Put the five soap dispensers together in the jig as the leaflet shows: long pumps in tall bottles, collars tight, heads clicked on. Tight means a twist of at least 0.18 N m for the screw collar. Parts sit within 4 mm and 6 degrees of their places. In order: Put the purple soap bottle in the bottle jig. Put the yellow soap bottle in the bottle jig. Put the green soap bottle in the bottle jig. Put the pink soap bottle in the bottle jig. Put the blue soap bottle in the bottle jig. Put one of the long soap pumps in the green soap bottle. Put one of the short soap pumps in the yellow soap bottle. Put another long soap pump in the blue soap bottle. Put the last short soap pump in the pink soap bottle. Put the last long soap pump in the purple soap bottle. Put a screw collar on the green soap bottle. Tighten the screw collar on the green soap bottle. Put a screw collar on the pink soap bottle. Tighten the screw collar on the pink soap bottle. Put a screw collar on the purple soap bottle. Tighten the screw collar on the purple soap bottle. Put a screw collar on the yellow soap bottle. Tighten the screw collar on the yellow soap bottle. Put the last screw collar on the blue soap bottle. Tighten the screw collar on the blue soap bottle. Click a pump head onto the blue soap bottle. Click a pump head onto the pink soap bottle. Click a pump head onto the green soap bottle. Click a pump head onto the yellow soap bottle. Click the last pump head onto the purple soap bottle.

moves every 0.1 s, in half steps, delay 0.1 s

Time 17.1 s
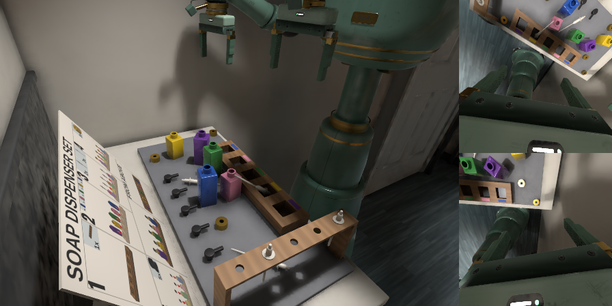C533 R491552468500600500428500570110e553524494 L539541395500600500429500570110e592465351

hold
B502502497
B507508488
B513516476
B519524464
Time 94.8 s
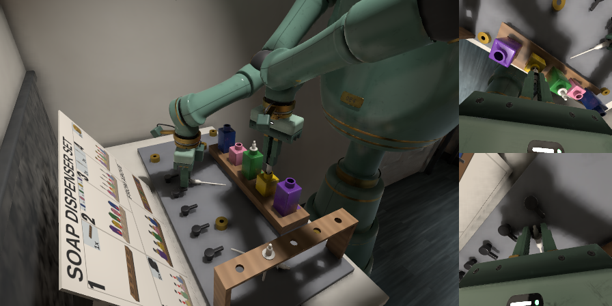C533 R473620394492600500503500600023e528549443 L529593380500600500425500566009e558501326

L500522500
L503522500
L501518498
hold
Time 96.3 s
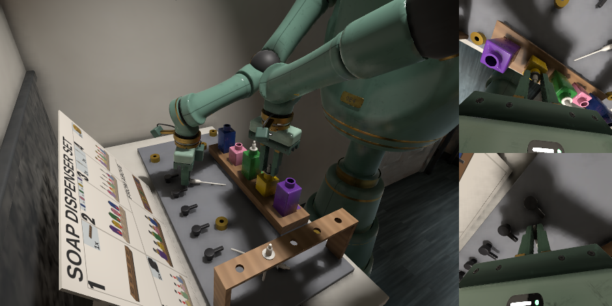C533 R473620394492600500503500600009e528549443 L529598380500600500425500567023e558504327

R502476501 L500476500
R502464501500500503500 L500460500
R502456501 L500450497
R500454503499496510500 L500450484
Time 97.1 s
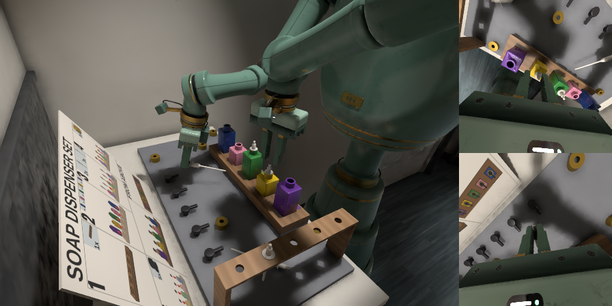C533 R473604396474597497496502600009e534555452 L527585368500600500425500566023e562493317

R497454516498488533500 L490492410
R496452517497486531500 L488490409
R496454517497486531500 L490488410
R497454519497488534500 L490488410
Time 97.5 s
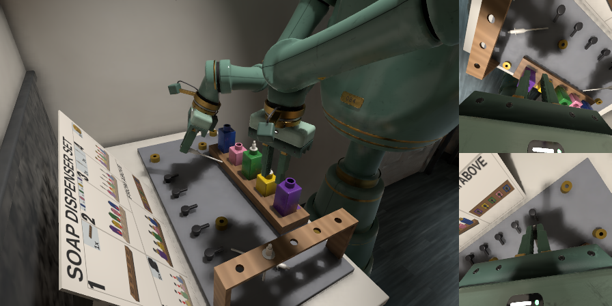C533 R472594400453588492486501599009e538558463 L525583350500600500425500567023e569490306

R497454519496488533500 L490488410
R500454518493488533500 L493488413
R500454518491488532500 L492490417
R503456518491490532500 L490498428
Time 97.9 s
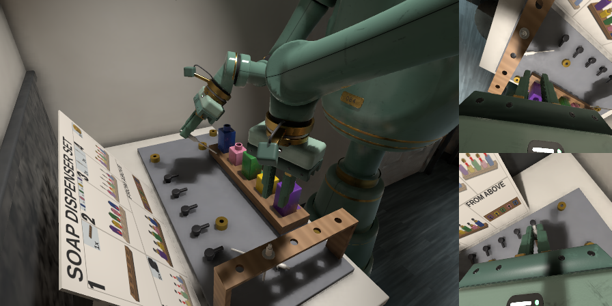C533 R472584404435574484478502598009e540557476 L523580331500600500425500567023e575488299

R503456518490490533500 L491508440
R503454518490490533500 L491518448
R500454518490490533500 L491520455
R500454518490490533500e502476559 L490516465
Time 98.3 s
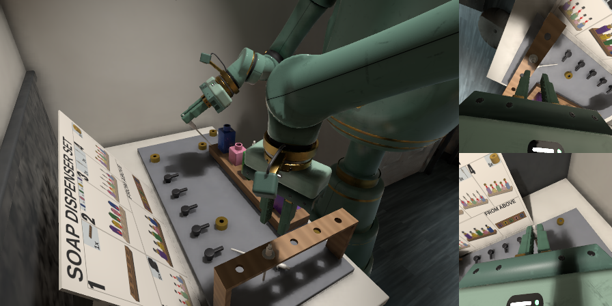C533 R472574408421555474471502596009e542555488 L521583320500600500425500567023e578490297

R503456518490488531500 L494510476
R503454518490488531500 L498506487
R507454519490490533500
R522460524490494533500
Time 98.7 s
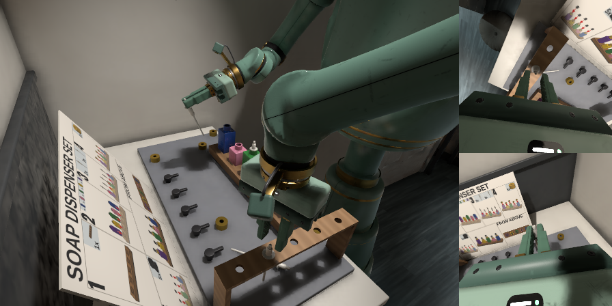C533 R473565411413534464463501593009e544550500 L520585316500600500425500567023e578491297

R539470531490496531500 L500498500
R557478538490500528500e553490545
R569484545490504528500
R570488544489506525500e565490534
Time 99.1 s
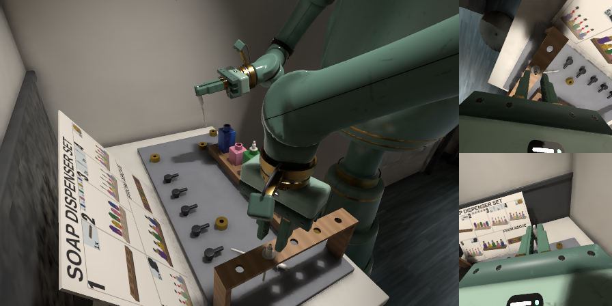C533 R484560419408513462462500592009e554547509 L520585316500600500425500567023e578491297

R563490537490506521500
R548496530494506516500
R537504524497504510500
R531510519
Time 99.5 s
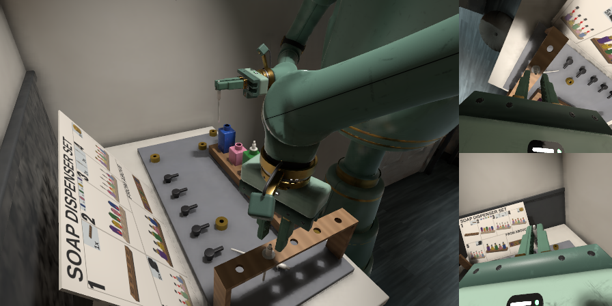C533 R495559425407501464464501593009e564545514 L520585316500600500425500567023e578491297

R528512516
R525510514e509492511
R521508510
R510506506
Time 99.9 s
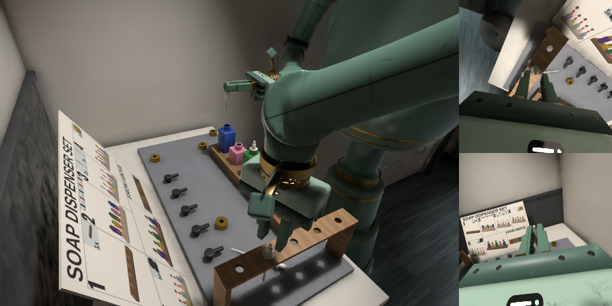C533 R500561428407500465465501593009e567543516 L520585316500600500425500567023e578491297

R503502503
hold
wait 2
R500506500 L500508500
R498514499 L498518499
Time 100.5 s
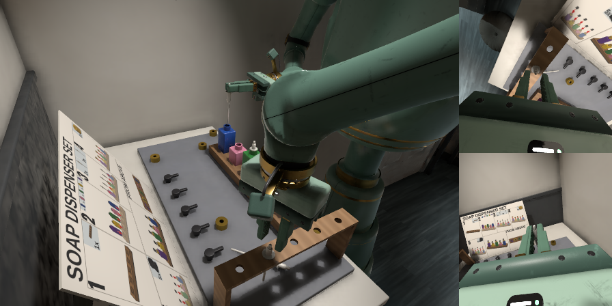C533 R501561429406500465465501594009e567543516 L520585316500600500425500566023e578492297

R498524499 L500526500
R500532500 L499528502
R502540501 L500526500
R502544501 L500522500
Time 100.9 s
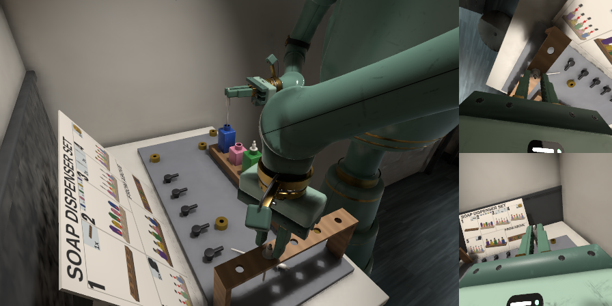C533 R500567428406500465465501594009e568545515 L520591316500600500425500566023e577496299

R500546500 L500512500
R500542500
R500532500
R502522501
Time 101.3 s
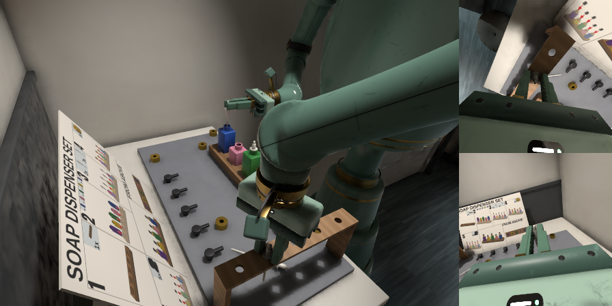C533 R500576429406500465465501594009e569547512 L519593316500600500425500567023e576497299

hold
R500504500
hold
hold
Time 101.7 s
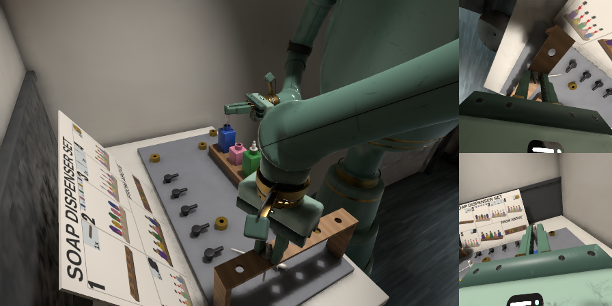C533 R500578429406500465465501594009e569548511 L520593316500600500425500567023e576497299

hold
R502506501
R503516500
R501522498
R500524500
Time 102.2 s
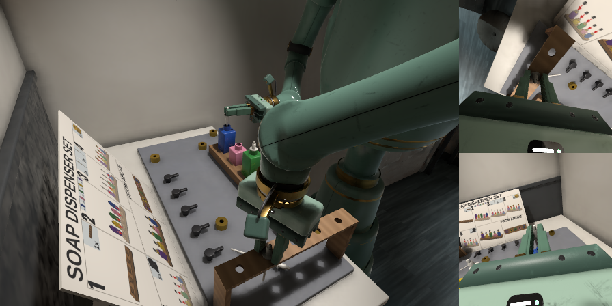C533 R501581428406500465465501594009e569549510 L520593316500600500425500567023e576497299

R500524500
R500524500e493506489
R500524500
R502520501
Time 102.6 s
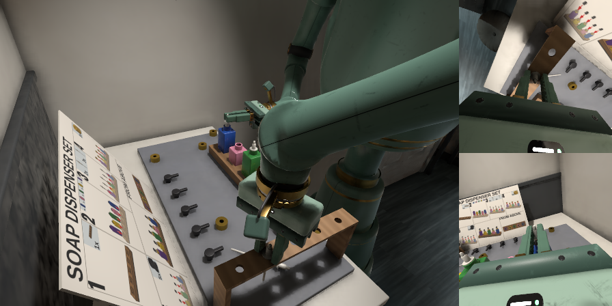C533 R500585428406500465465501594009e569550508 L520593316500600500425500566023e576497299

R500512500
hold
hold
hold
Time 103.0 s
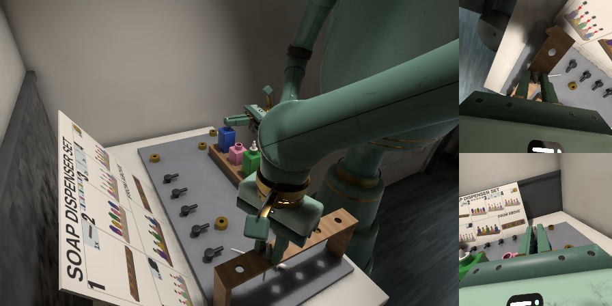C533 R500588428406500465465500594009e569551507 L520593316500600500425500567023e576497299

R502500501500500500535 L500500500500500500478
hold
hold
hold
hold
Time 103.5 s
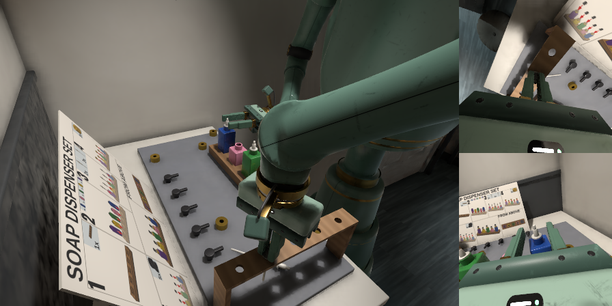C533 R500588429406500465465500594044e569551507 L519593316500600500425500567009e576497299

hold
R510496503 L500490500
R522494508 L500478500
R532492514 L501460498
R536490520500502497500 L503446500
R526492522502506491500 L500436500
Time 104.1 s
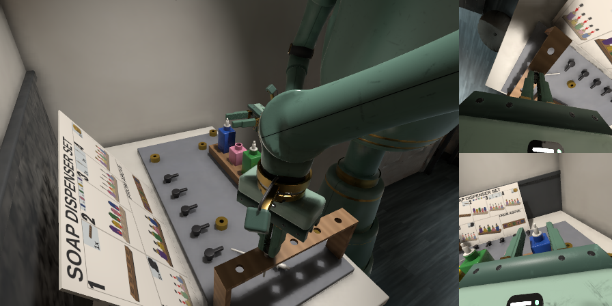C533 R505587431406500465465501594044e572548510 L519587316500600500425500567009e578492297

R509496523503510484500 L499434502
R493498523504514477500 L499436504
R486500525505518473500 L498440512
R485500527505520473500 L494458535
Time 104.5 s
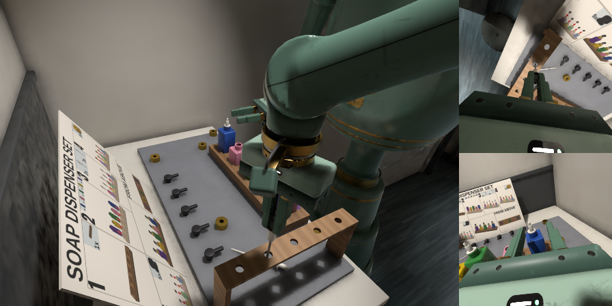C533 R506586435405514472473502596044e576546513 L519574317500600500425500567009e579483296

R484502528505520470500e507496504 L491476560
R483502530505518470500 L487488578
R481500529505518470500 L483492585
R484500528505520470500 L483496588
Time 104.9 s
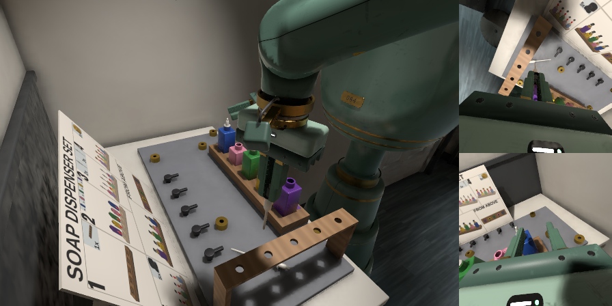C533 R503587442407535486487503599044e577545514 L517569329500600500425500566009e573481301

R485500527505520470500 L485496589
R484502525505518470500 L485494589
R482506521503516469500 L483494591
R481512510500514466500 L483492591
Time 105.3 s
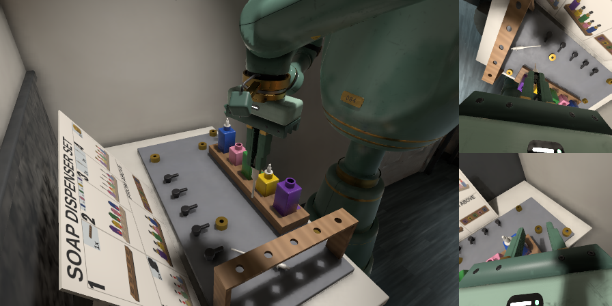C533 R500587446415552498499502600044e578547512 L514568346500600500425500566009e567481308

R477518499497512466500e476528467 L485492589
R477522493494510466500 L485492589
R478522492494510466500 L485492589
R480520493494510466500 L483492588
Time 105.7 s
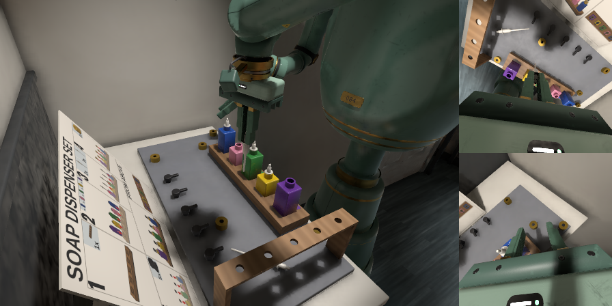C533 R494591447432573504509503600044e572554503 L510566367500600500425501566009e557482324

R478522495496510465500 L486494588
R477522493496510465500 L490498589
R478522492494510466500 L494502587
R478520492494510466500e456516450 L503510586
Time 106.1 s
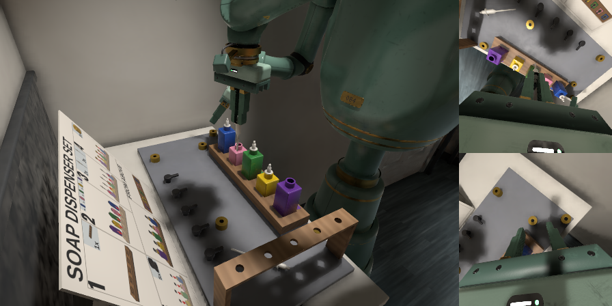C533 R489596446452588506517503598044e565559491 L507566386500600500425501566009e552484339

R478520492494510466500 L510518587
R477520493494510466500 L514520585
R480520493494508466500 L515520578
R481520494495508469500 L511518562e498528546
